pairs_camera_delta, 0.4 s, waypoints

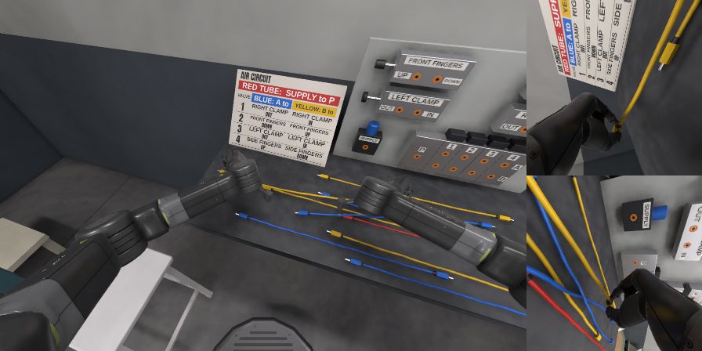R 412 89 654, 69 60 41, 30 -75 59, 3, tips 14 34 124, 17 58 126, 6 45 62, -10 42 56, -22 42 51. L -128 -12 745, -66 28 70, -31 75 -59, 2, tips 12 -35 124, 16 -58 126, 6 -45 63, -10 -41 57, -22 -41 51. Base. Head 0 48. Camera 620, 0 -67 -74

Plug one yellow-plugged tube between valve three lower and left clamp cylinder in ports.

R: position x=+0 y=+0 z=+0 rotation rx=-0.1 ry=+0.0 rz=+0.1 grip=-3 thumb thumb_x=+3 thumb_y=+13 thumb_z=-4 index index_x=+1 index_y=-13 index_z=-5 middle middle_x=+0 middle_y=+0 middle_z=+1 ring ring_x=-1 ring_y=+2 ring_z=+0 little little_x=+0 little_y=+0 little_z=+0 | L: position x=+0 y=+0 z=+0 rotation rx=-0.1 ry=-0.4 rz=-0.6 grip=-2 thumb thumb_x=+7 thumb_y=-13 thumb_z=-4 index index_x=+2 index_y=+13 index_z=-5 middle middle_x=+0 middle_y=+0 middle_z=+0 ring ring_x=+0 ring_y=-2 ring_z=-1 little little_x=+0 little_y=+0 little_z=+0
